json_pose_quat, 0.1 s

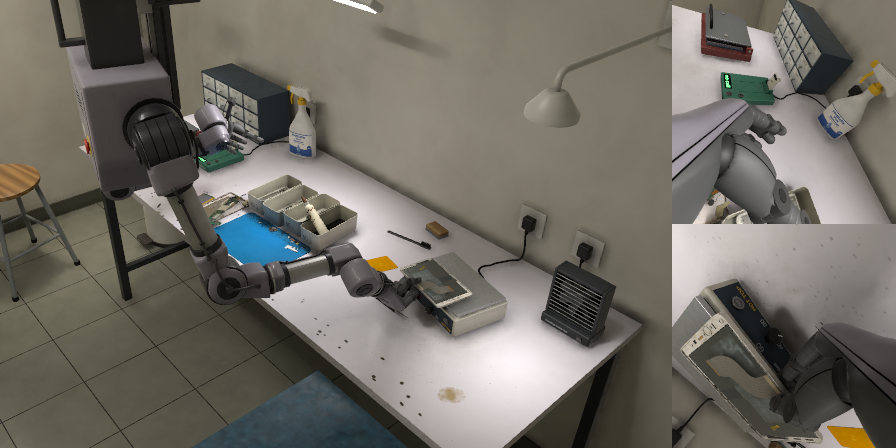R 625 -317 88, 95 33 0, 4 -13 -99, 0, tips 15 38 123, 21 53 126, 5 53 125, -11 50 121, -28 49 109. L 425 397 223, 83 -7 -55, 15 -93 34, 96, tips 15 12 123, 26 -105 124, 5 -106 125, -16 -106 122, -40 -102 103. Base. Camera -167 -1461 1156, 36 76 -54, 91 -42 2
{"right": {"position": [0.625, -0.317, 0.088], "rotation": [0.547, -0.602, 0.371, -0.447], "gripper": 0.000, "thumb": [0.015, 0.038, 0.123], "index": [0.021, 0.053, 0.126], "middle": [0.005, 0.053, 0.125], "ring": [-0.011, 0.050, 0.121], "little": [-0.028, 0.049, 0.109]}, "left": {"position": [0.425, 0.397, 0.223], "rotation": [0.118, 0.867, 0.151, 0.460], "gripper": 0.096, "thumb": [0.015, 0.012, 0.123], "index": [0.026, -0.105, 0.124], "middle": [0.005, -0.106, 0.125], "ring": [-0.016, -0.106, 0.122], "little": [-0.040, -0.102, 0.103]}, "base": [0.000, 0.000, 0.000]}

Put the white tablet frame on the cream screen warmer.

{"right": {"position": [0.626, -0.318, 0.078], "rotation": [0.545, -0.603, 0.372, -0.448], "thumb": [0.018, 0.066, 0.111], "index": [0.019, 0.032, 0.116], "middle": [0.005, 0.049, 0.123], "ring": [-0.011, 0.046, 0.119], "little": [-0.029, 0.048, 0.109]}, "left": {"rotation": [0.119, 0.867, 0.151, 0.460]}}
